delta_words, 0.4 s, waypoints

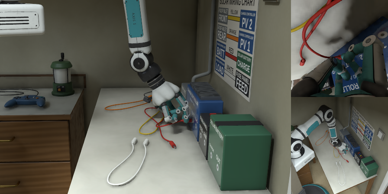R 130 409 1128, 57 82 -7, 81 -57 -11, 22, tips 0 28 100, 26 -8 108, 10 6 144, -12 12 147, -25 -8 109. Base. Camera 456, 0 28 96, 100 0 0

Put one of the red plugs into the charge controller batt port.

R left 1 away 1 open 10t500500500i500500500m505507500r495507500l501500500 B500500500
